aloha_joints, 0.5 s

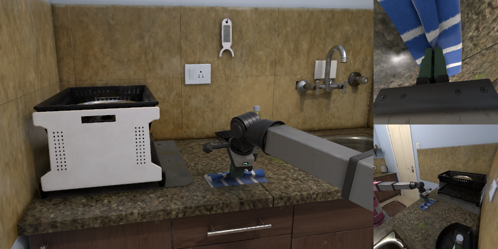R joints 68 96 196 192 -10 -73 -65, 276 -936 32, -2 -42 -91, -4 -91 42, 2. Camera 599 -89 397, -19 -96 -23, -98 19 -1
[1.193, 1.679, 0.196, 0.192, -0.181, -1.281, -1.131, 0.02]

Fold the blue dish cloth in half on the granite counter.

[1.195, 1.681, 0.198, 0.194, -0.169, -1.307, -1.137, 0.00]
